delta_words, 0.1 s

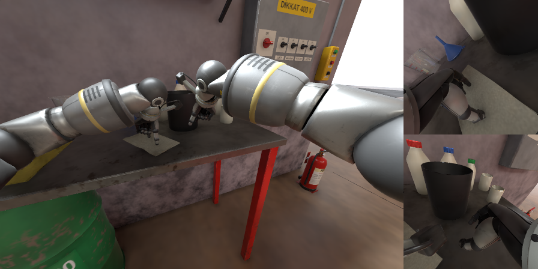R -27 154 469, -46 87 20, 40 1 91, 23, tips 13 15 105, 13 63 105, 5 36 62, -8 33 55, -18 32 50. L -183 217 453, -1 100 2, 66 2 -76, 40, tips 13 -4 104, 13 -75 105, 5 -37 62, -8 -33 56, -18 -32 50. Head 24 24. Camera 1130, 0 40 91, 100 0 0

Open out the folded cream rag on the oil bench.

R right 0 open 1t500500500i500500500m500500500r500500500l500500500 L right 11 down 3 away 2 ccw 2 open 1t502500500i500500500m500500500r500500500l500500500 E500500
